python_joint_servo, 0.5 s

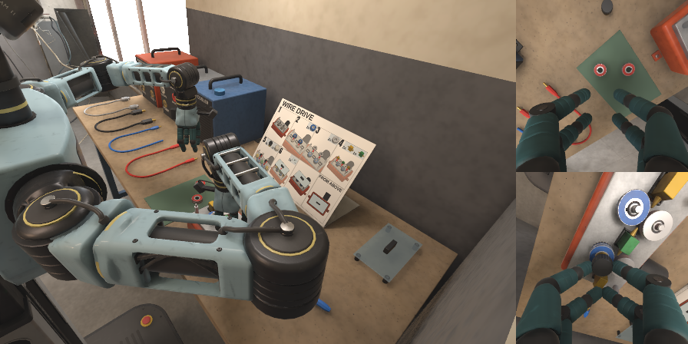R joints 98 56 -101 131 -96 88 -135, 374 -186 943, 9 -10 -99, 86 51 2, 20, tips 18 -17 130, 19 18 131, -19 6 127, -19 -6 127. L joints 91 45 -82 110 -87 97 -65, 438 150 1002, 0 0 -100, -64 -77 0, 28, tips 19 22 131, 19 -22 131, -19 -21 131, -19 22 131. Torso joints 688. Base. Camera 92 -562 1456, 55 60 -58, 76 -65 6
right.servo_j([1.707, 0.976, -1.757, 2.292, -1.677, 1.544, -2.360])
right.gripper.move(0.020)
right.move_thumb(0.018, -0.017, 0.130)
right.move_index(0.019, 0.018, 0.131)
right.move_middle(-0.019, 0.006, 0.127)
right.move_ring(-0.019, -0.006, 0.127)
left.servo_j([1.584, 0.792, -1.439, 1.926, -1.519, 1.699, -1.128])
left.gripper.move(0.028)
left.move_thumb(0.019, 0.022, 0.131)
left.move_index(0.019, -0.022, 0.131)
left.move_middle(-0.019, -0.021, 0.131)
left.move_ring(-0.019, 0.022, 0.131)
torso.move(0.688)
base.move(0.000, 0.000, 0.000)

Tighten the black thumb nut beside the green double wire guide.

right.servo_j([1.716, 0.952, -1.768, 2.270, -1.628, 1.575, -1.892])
right.gripper.move(0.005)
right.move_thumb(0.018, -0.008, 0.127)
right.move_index(0.018, 0.002, 0.125)
right.move_middle(-0.019, 0.002, 0.125)
right.move_ring(-0.019, -0.002, 0.125)
left.servo_j([1.584, 0.792, -1.439, 1.924, -1.519, 1.700, -1.130])
left.move_index(0.019, -0.023, 0.131)
left.move_middle(-0.019, -0.021, 0.130)
left.move_ring(-0.019, 0.021, 0.131)
